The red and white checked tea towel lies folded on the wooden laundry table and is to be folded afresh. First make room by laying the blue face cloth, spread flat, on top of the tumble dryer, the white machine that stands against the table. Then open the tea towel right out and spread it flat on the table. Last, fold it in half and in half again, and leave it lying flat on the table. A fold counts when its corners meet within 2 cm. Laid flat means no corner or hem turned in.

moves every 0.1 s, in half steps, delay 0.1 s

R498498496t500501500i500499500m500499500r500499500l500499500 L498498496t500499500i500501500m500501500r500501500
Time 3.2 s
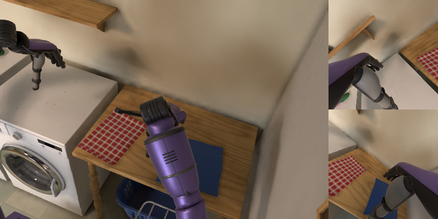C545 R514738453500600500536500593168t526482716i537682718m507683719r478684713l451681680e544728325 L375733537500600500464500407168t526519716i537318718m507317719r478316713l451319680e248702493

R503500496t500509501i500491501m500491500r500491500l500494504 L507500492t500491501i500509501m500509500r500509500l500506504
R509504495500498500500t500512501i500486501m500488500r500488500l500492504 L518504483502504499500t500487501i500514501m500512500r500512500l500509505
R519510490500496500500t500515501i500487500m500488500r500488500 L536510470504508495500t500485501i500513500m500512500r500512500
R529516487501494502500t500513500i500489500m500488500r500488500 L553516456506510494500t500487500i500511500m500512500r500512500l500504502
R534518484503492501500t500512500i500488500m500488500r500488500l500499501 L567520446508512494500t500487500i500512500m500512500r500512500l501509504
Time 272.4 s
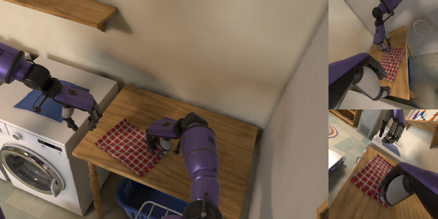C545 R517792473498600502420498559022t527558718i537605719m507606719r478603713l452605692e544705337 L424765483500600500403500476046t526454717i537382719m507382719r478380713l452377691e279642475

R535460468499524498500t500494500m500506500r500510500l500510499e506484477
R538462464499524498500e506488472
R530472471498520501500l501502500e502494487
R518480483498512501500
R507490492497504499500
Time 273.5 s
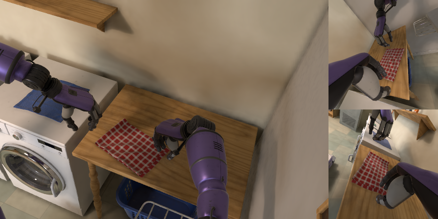C545 R526782465500600500435500576040t526549718i537615719m507615719r478616713l452619691e546699322 L424765483500600500403500476046t526454717i537382719m507382719r478380713l452377691e278643475

R481506494500494500500t500497500m500503500
R464514492500490500500
R449520493503484501500
R439524492503480501500
R438526490501480502500e493514542
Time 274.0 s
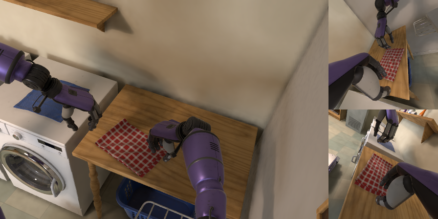C545 R519786464500600501428499570047t526545718i537619719m507619719r478620713l452623691e546701323 L424765483500600500403500476046t526454717i537382719m507382719r478380713l452377691e278643475

R443526492499482503500e492514545
R453524493500486504500e492516545
R469526494500490504500
R484522495
R493518495
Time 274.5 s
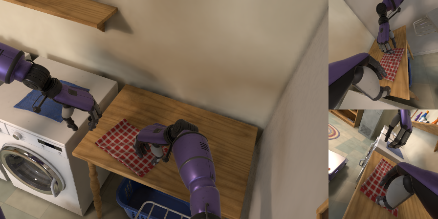C545 R505793463499600502418498558047t526545718i537619719m507619719r478620713l452623691e546703326 L425765483500600500403500476046t526454717i537382719m507382719r478380713l452377691e278642475

R496512497500500500500
R499506498
R499502498
hold
hold
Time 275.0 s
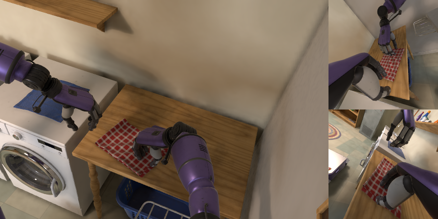C545 R504797462498600501418498557047t526545718i537619719m507619719r478620713l452623691e546705327 L424765483500600500403500476046t526454717i537382719m507382719r478380713l452377691e279642475

R504498495t500502500i500501500r500495500l500495500
R507498492t501509498i500497499m500498499
R509498491t501517497i500493499m500496499
R507498492t502523494i499489498m500494498
R507498492t501518495i499490498m500494499r500498500l500498500
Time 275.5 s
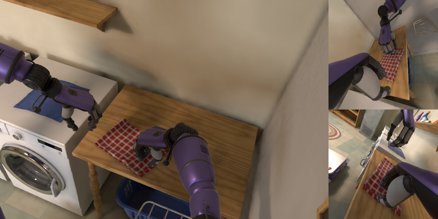C545 R506797461498600501418498557030t527559715i537614718m507616718r478615713l452618691e546705326 L424765483500600500403500476046t526454717i537382719m507382719r478380713l452377691e278642475

R507500492t501511496i500492498m500494499r500496500l500496500
Rt500505499l500496500
R501498497t500503500i500497500m500497500r500497500l500497500
Rt500503500i500497500m500497500r500497500l500497500
R499496498500500500500m500497500r500497500l500497500
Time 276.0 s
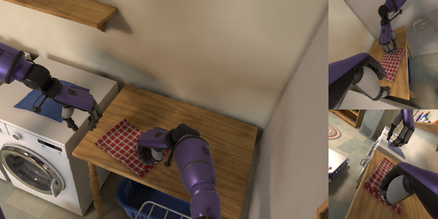C545 R507797460498600501418498557005t529575711i536603716m507608717r478610713l452614691e546705325 L424765483500600500403500476046t526454717i537382719m507382719r478380713l452377691e279642475

Rt499500501r500497500l500497500
Rt499497502i500501501r500497500l500497500
Rt499494503i500502502m500500501
Rt498481505i500507503m500503502r500503500l500503500
hold
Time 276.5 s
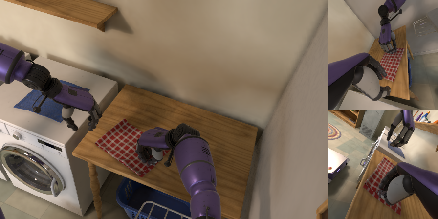C545 R507797460498600501418498557008t527571714i536604718m507606718r478606713l452609691e546705325 L424765483500600500403500476046t526454717i537382719m507382719r478380713l452377691e279642475

Rt499488503
hold
R499500498
Ri501501500
R499500498
Ri501501501
Ri500501501
L498500496
R498502496m500501501
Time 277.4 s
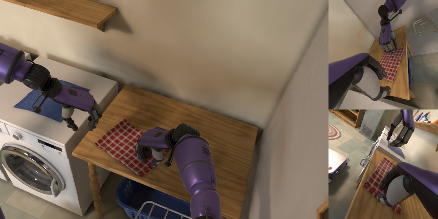C545 R507797460498600501418498557027t526555718i537608719m507608719r478610713l452613691e546705325 L424765483500600500403500476046t526454717i537382719m507382719r478380713l452377691e279642475

Rt500502500i500499500r500494500l500494500
R502502495t501504499i500498500m500499500
R503502494r500495500l500495500
R505502493t500503499i500498499r500498500l500498500
R506502494
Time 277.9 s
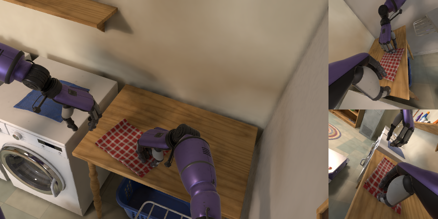C545 R508797460498600502418497557023t527558717i537607720m507608719r478604713l452607691e546705324 L424765483500600500403500476046t526454717i537382719m507382719r478380713l452377691e278642475

R506502494r500499500
R503502494
hold
hold
hold
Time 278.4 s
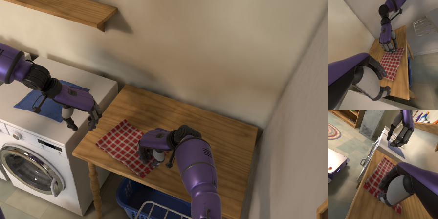C545 R509797459498600502418497558021t526560717i537606719m507608719r478602713l452606691e546706323 L424765483500600500403500476046t526454717i537382719m507382719r478380713l452377691e278642475

hold
Rt500504500i500498500m500499500
R501502497t501509498i499495499m500497499
Rt501513496i499493498m500496498
Rt501508498m500496499r500499500l500498500
R500502496t501509497i500494498m500497499
R502500495t501510497i500493498m500497499
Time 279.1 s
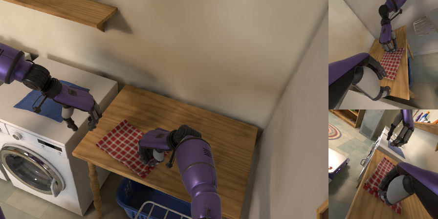C545 R509798459498600502418497557005t527571714i536600717m507604718r478602713l452605691e546706323 L424765483500600500403500476046t526454717i537382719m507382719r478380713l452377691e278642475

R503500494t501511496i500493498m500497499r500499500
R506500494m500497500
R504500495t501509497i500493498r500498500l500499500
R503500494t501509497i500492498m500498500
R503500494t501509497l500498500
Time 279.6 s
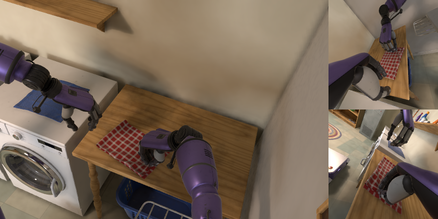C545 R510798458498600502418497557000t528575713i537599717m507600717r478600713l452604691e546706323 L424765483500600500403500476046t526454717i537382719m507382719r478380713l452377691e278642475

R505500493t501509497i499491498m500498500r500499500
Rt501510497r500499500
R503502496i499491497m500498499r500498500l500499500
Rt501511497i499490497m500497500r500498500l500498500
hold
